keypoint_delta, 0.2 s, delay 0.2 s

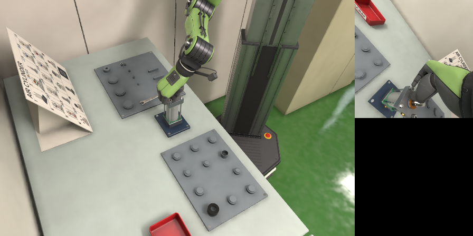R -1 720 681, -3 95 31, -82 16 -55, 5, tips 15 32 124, 15 62 125, 7 43 74, -10 40 66. Base. Camera 881, 2 77 64, 100 -3 0

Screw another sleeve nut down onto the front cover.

R502501500492501499501499504t501511497i502490497m500500498r500500497 B500500500
